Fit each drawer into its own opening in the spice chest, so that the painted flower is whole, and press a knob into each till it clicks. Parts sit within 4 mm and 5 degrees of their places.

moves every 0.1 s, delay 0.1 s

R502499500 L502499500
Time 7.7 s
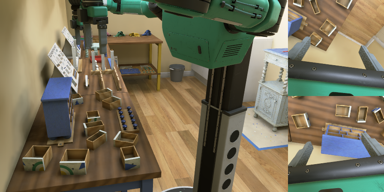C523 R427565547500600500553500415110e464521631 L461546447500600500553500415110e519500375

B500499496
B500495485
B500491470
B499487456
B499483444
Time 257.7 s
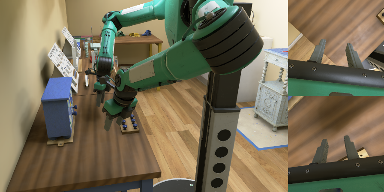C523 R444640546486599501523503597036e455544630 L471616446469590529569500573046e538523364

R517501503495508486500
R517501502494508487500
R517501502494508487500
R517501503493508486500
R516501503493508487500
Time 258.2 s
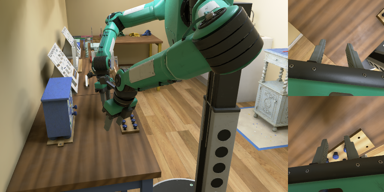C523 R453641547511599491538504592036e459547635 L471616446469590529569500573046e538523364

R516501502494508487500
R517500501494508487500
R517501501493507487500
R516501501494507487500
R515503501495507489500
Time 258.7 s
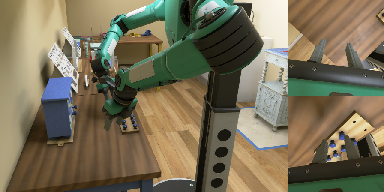C523 R461641547532592476553504585036e465551642 L471616446469590529569500573046e538523364

R513505499495506491500e507508504
R511507499496504493500
R509507499498503494500
R508507499499502496500
R506507498499501499500
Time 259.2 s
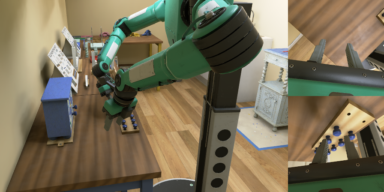C523 R467644547544583466561500579036e469556644 L471616446469590529569500573046e537523364

R504506499
R503504500500500500500
R502502500
hold
hold
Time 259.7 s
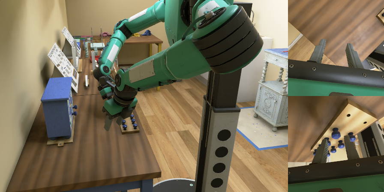C523 R469647546545582465562500579036e470558643 L471616446469590529569500573046e537523364

hold
R502500500
R503502500
R504505499
R504508499
R504508500
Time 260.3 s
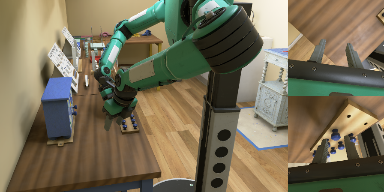C523 R470649545545582465562500579036e470559643 L471616446469590529569500573046e537523364

R504507500
R503506500
R502504500
R501501500
hold
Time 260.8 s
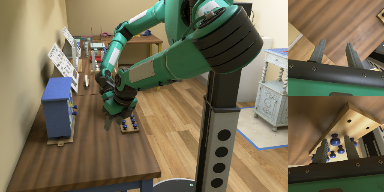C523 R471653545545582465562500579036e470561642 L471616446469590529569500573046e537523364

hold
R500499501499500500494
hold
R501499500
hold
R501499500500500500480
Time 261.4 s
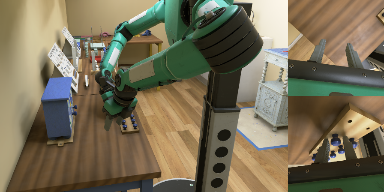C523 R471653545545582464562501579030e470561642 L471616446469590529569500573046e537523364

hold
hold
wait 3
R501498501
R501496501
R501493501
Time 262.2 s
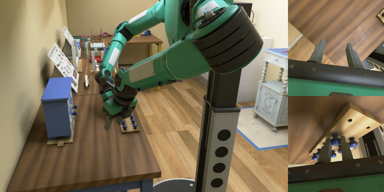C523 R471652545545582464562501579020e470561642 L471616446469590529569500573046e537523364

R500491500
R499490499501499502500
R498489497502498503500e491490495
R496489495503496505500
R494489493504495507500
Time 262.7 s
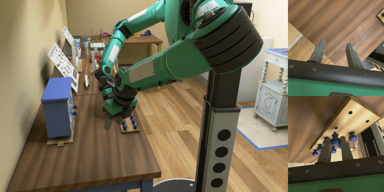C523 R470647544543584467560501580020e469558642 L471615447469590529569500573046e537523364

R492491492504494510500
R491493491505493512500
R489495491506493513500
R488496490506492513500
R487496489507492514500
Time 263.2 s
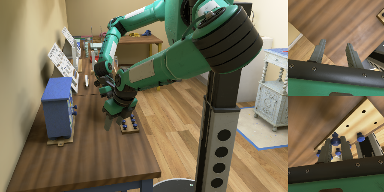C523 R464644539528594480549504587020e461553635 L471616446469590529569500573046e537523364

R487495488507492514500
R487495489506491514500
R487496489506491514500
R487497489506492514500
R487497489506492514500
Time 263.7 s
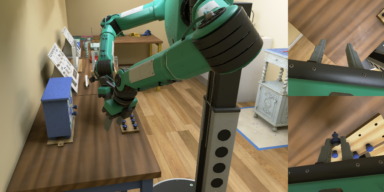C523 R457642532505600495533503594020e454549622 L471616446469590529569500573046e537523364

R486497488505492514500
R487497488504492514500
R487498488503492515500e493495476
R488498488502492515500
R488500488501492515500
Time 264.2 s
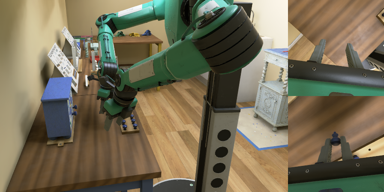C523 R449641525478598502518502598020e449547608 L471616446469590529569500573046e537523364

R488502488500492516500
R488502487500492516500
R488502487500492515500
R487502486499492515500
R487501487499492516500
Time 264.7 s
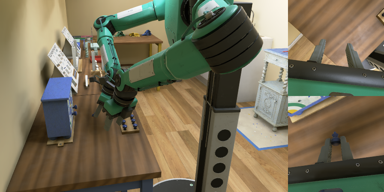C523 R442642518452588498502504600020e448548599 L471616446469590529569500573046e537523364

R488500487500492516500
R488500487500492515500
R488501486499492515500
R489501487499493514500e504512489
R489500489500494512500e506516496
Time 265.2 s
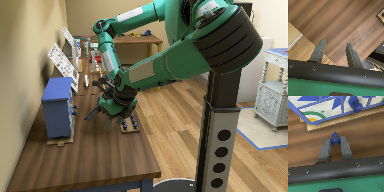C523 R434643510430571488486503599020e448551590 L471616446469590529569500573046e537523364

R489499490500495511500e505513497
R489500493500496508500e503506494
R489500494499497506500e501501494
R489500496499498503500e500500496
R491501498500499501500
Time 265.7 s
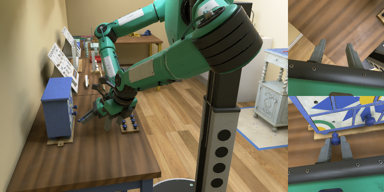C523 R428643505421559482478500598020e450556587 L471616446469590529569500573046e537523364

R492500499
R494499500
R496499500
R497499500
hold
